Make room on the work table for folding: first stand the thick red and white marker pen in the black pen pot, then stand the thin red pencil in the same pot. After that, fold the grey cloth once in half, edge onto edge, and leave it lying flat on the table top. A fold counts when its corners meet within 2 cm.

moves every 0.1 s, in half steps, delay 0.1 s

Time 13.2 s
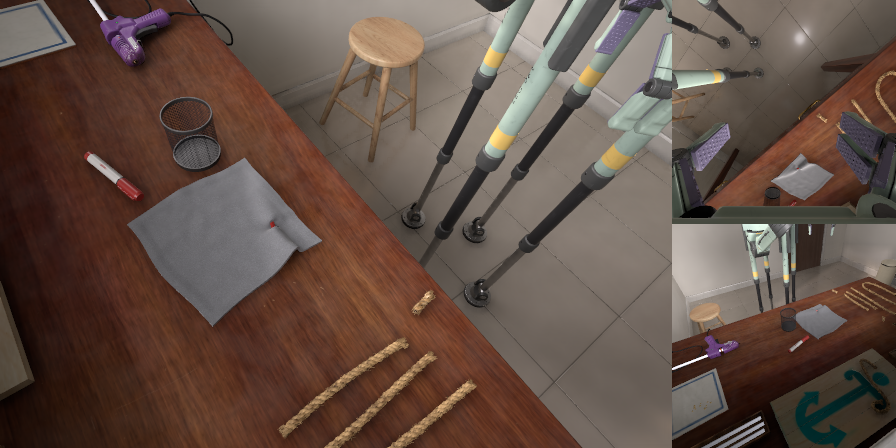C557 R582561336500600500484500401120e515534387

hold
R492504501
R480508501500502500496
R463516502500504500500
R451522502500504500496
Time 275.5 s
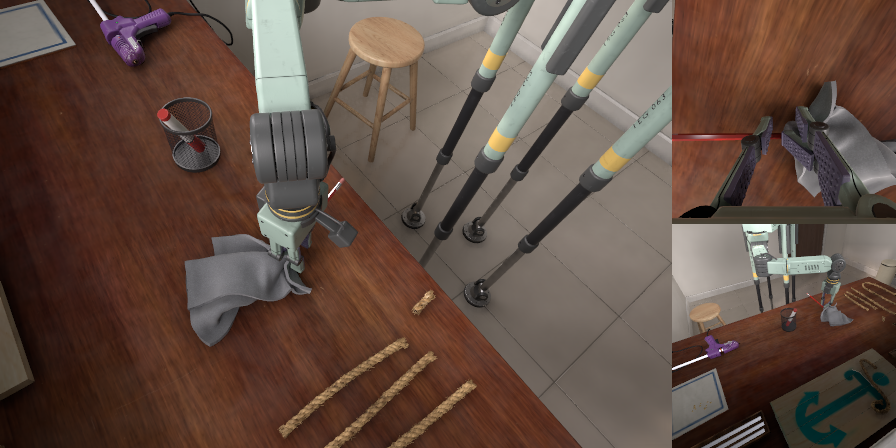C557 R499632321505600509450510414029e492573406

R500496500
R500494500
R500492500
R500492500
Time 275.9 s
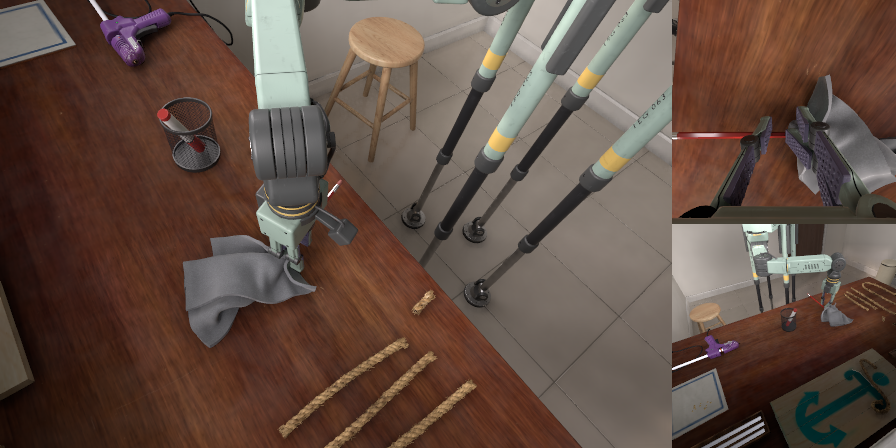C557 R499631321505600509450510414030e492572406

R500492498
hold
hold
hold
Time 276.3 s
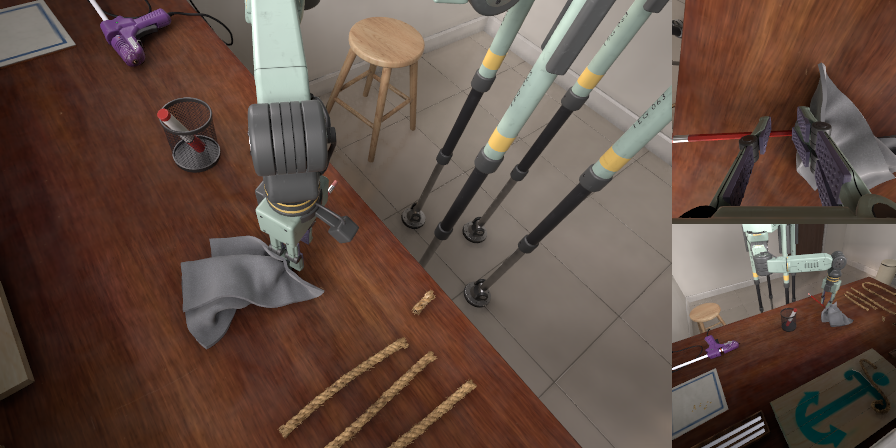C557 R499629321505600509450510414032e492572406

hold
hold
hold
hold
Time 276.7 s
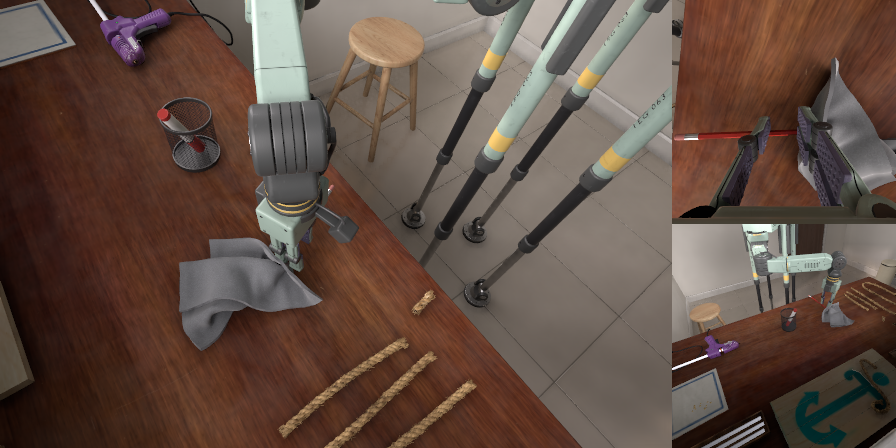C557 R499629321505600509450510414034e492572406

hold
R500498500500500500504
R500494500500500500503
R500490500
R500488500
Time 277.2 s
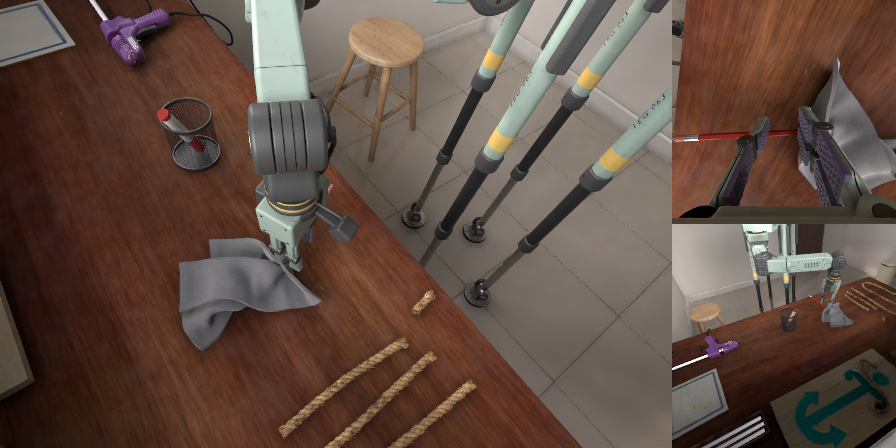C557 R499628321505600509450510414037e492571406

R500486500
R500484500500500500508
R500484500
R500484500498500502517
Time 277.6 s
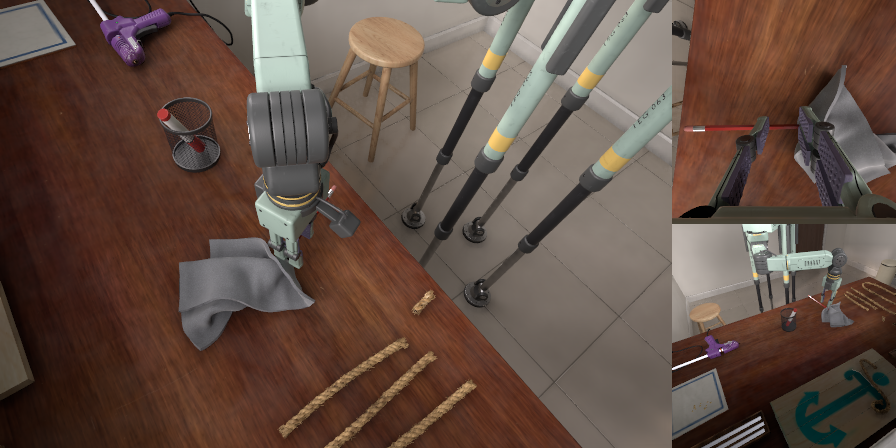C557 R499625321505600508450510414040e492569406

R498484498496500501500
R499482496495502503514
R497484493493502503500
R497484493493502503513
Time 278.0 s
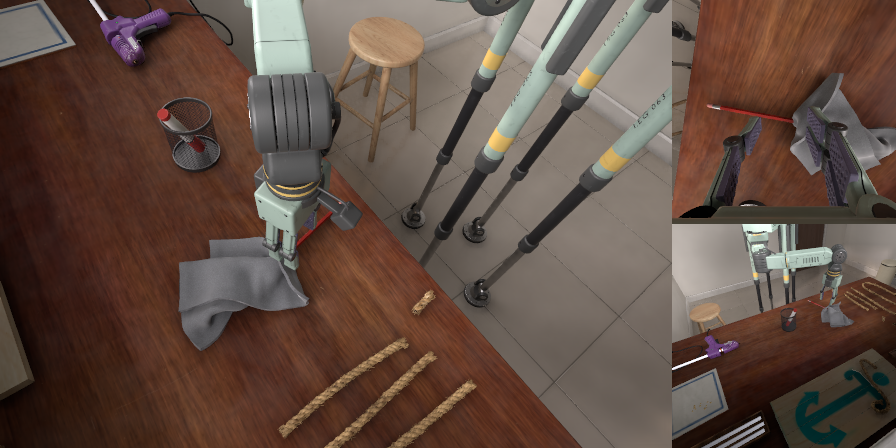C557 R499621320503600505449506414061e492567407

R497486493495500503500
R499488494495500503507
R499492494
R497494495498502502500
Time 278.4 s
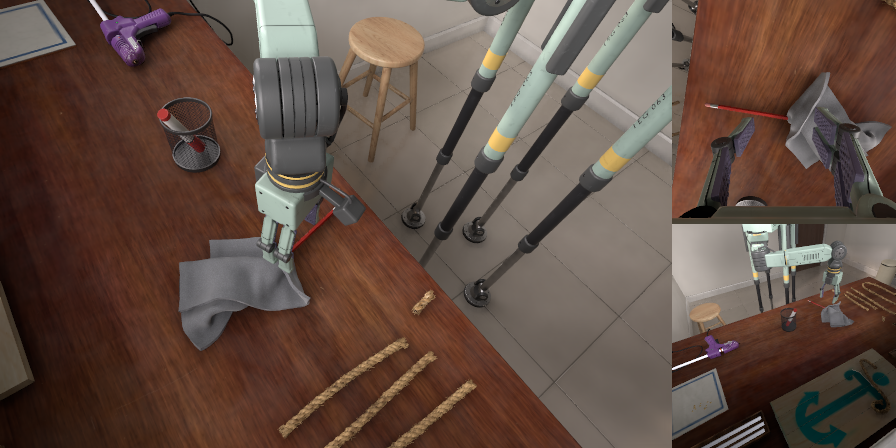C557 R499619319501600501449501414075e492566408

hold
R500498500
hold
hold
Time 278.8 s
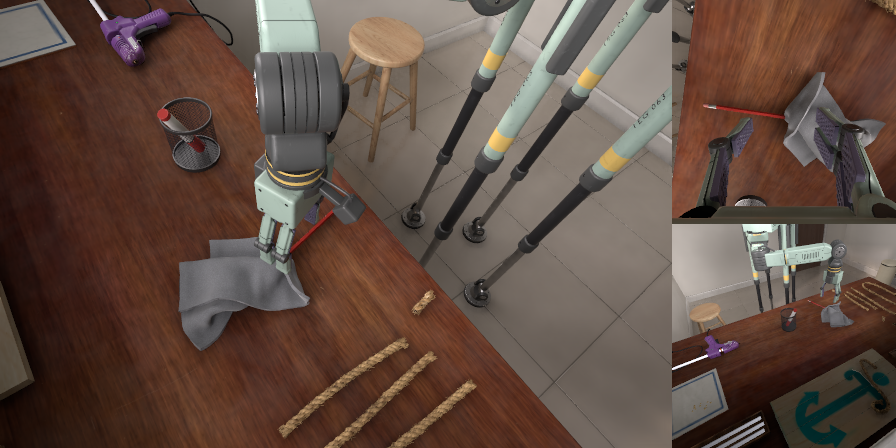C557 R498618318500600501448501414075e492566408

R498502500500500500503
R494502499500502498493
R488504496502504498500
R484504496504506499484
R484506496505508497500
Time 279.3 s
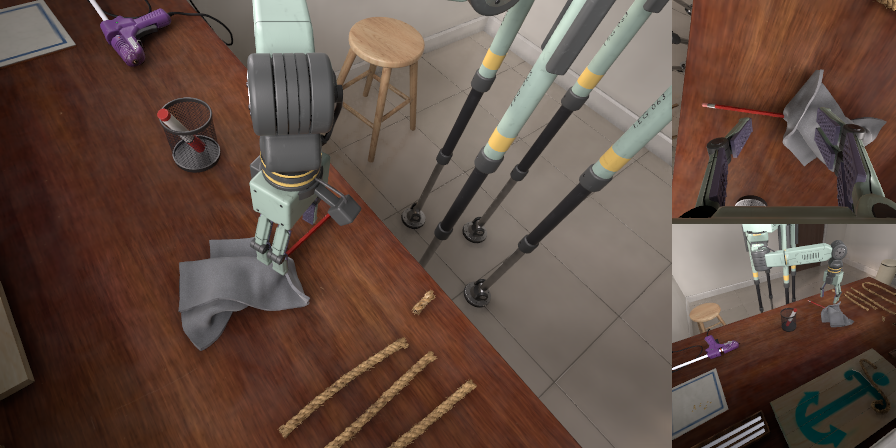C557 R497619318501600502447502416071e493566407

R483508495505508497489
R484510496505508497500
R488510498505510497493
R492510499505508497500
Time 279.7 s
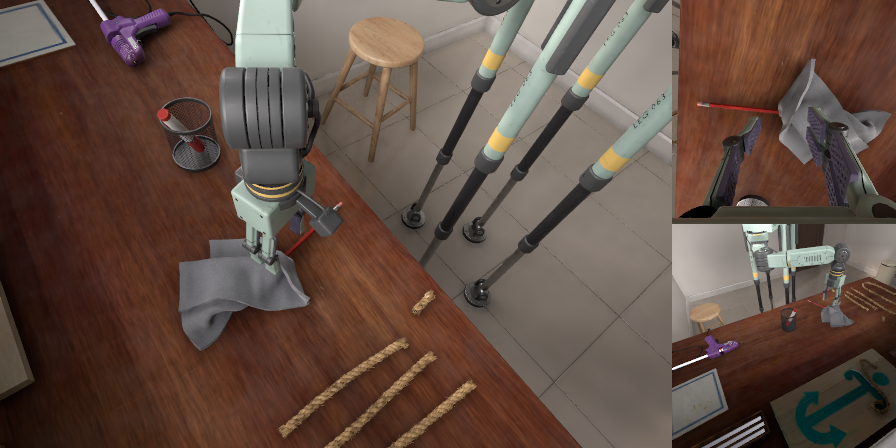C557 R493620317504600505441507419055e493567404

R496512499502506498500
R498514498
R500514500500502500500
R500514500
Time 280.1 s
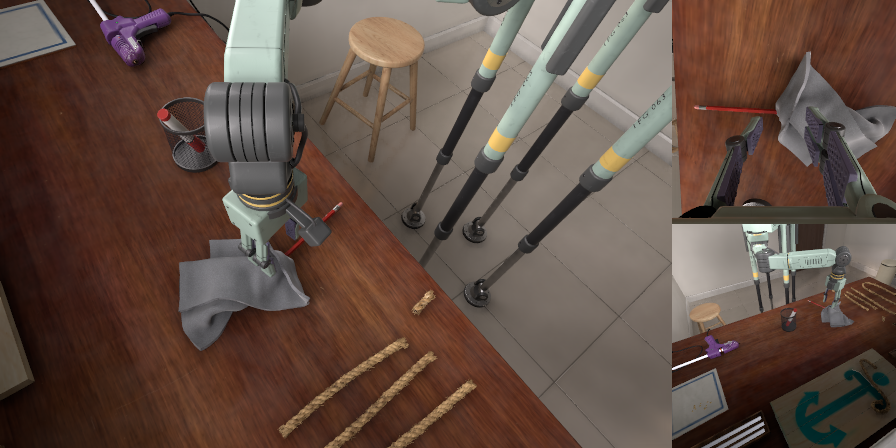C557 R492623317506600507438509422052e494569403

R500518500
R500518500
R500514500
R500510500
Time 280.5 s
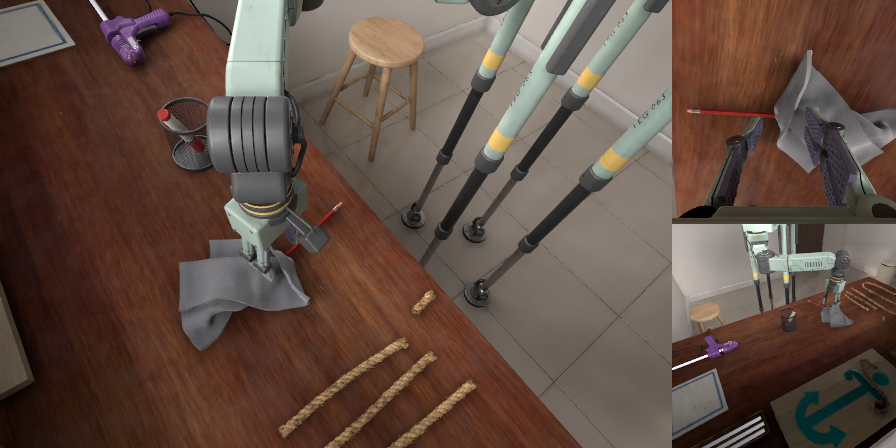C557 R492627317506600507438509422052e493570403

R500508500
hold
R500502500
hold
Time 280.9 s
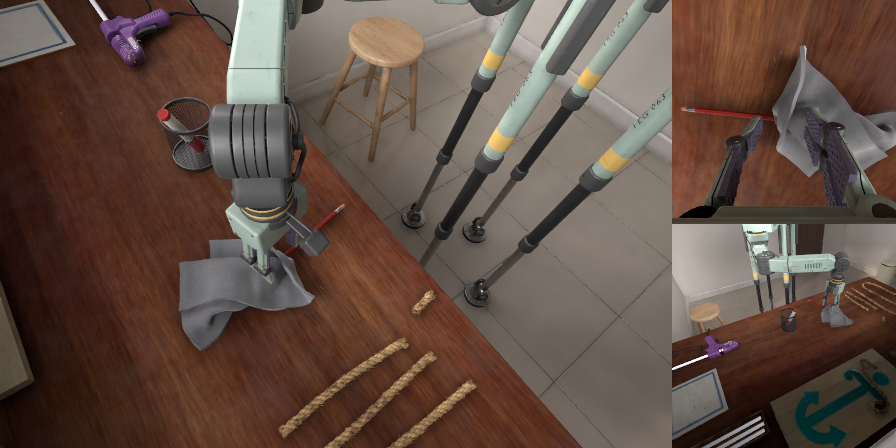C557 R492628317506600507438509422052e493571403

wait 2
R500502500
R500504500
R500508500
R500508500
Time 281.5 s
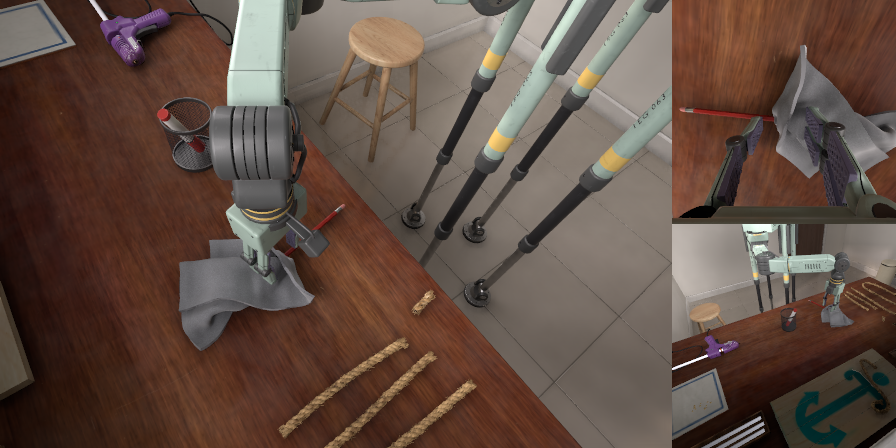C557 R492629317506600507438509422052e493572403

R500506500
R500506500
R500506500
R500506500
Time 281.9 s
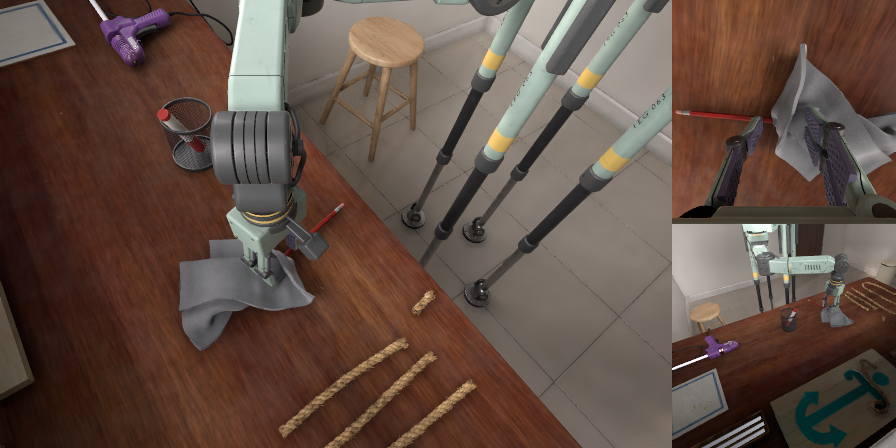C557 R492630317506600507438509422052e493572403

R500508500
R500508500
R500508500
R500510500
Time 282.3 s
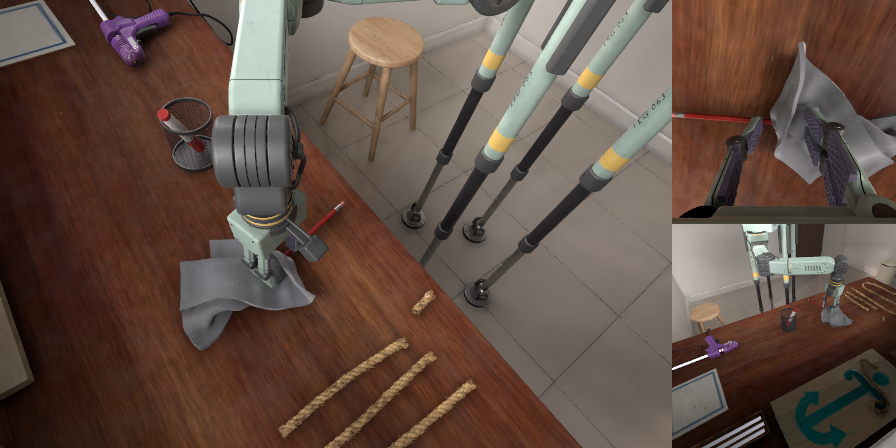C557 R492632317505600507438509422052e493573403

R500500500
hold
hold
hold
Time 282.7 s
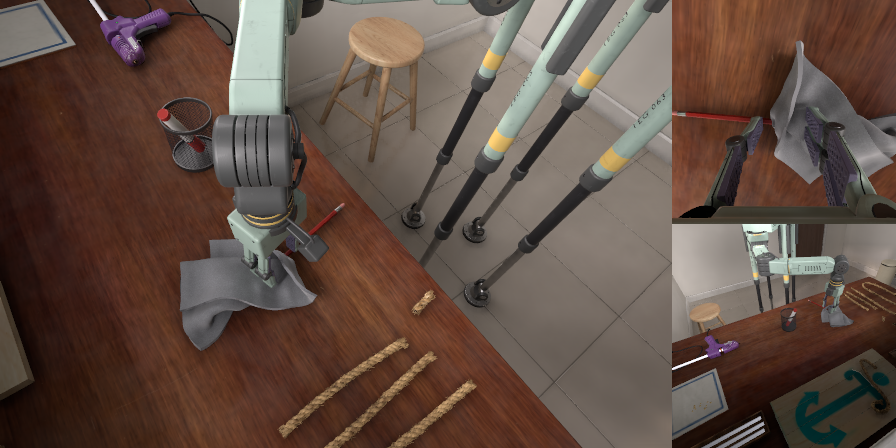C557 R492631317505600507438509422052e493573403

hold
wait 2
R500504500498500502500
R500506502495500505500
R502506502495500505500
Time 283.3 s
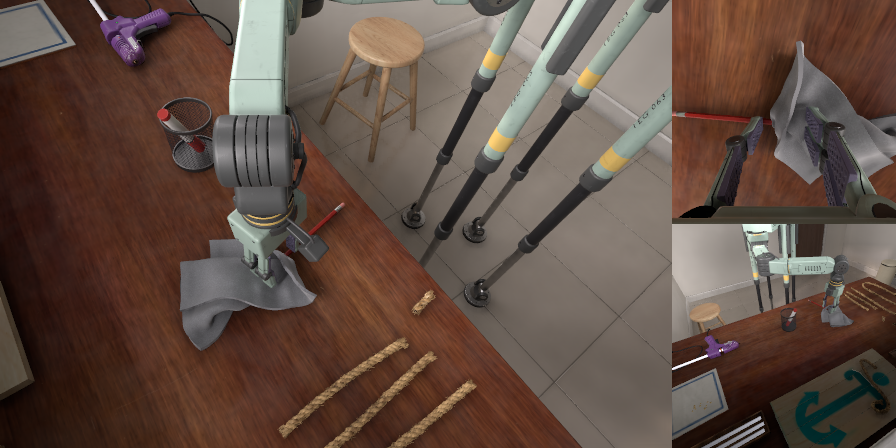C557 R492632317504600506438507422052e493573405

hold
R500504500
hold
R500506500
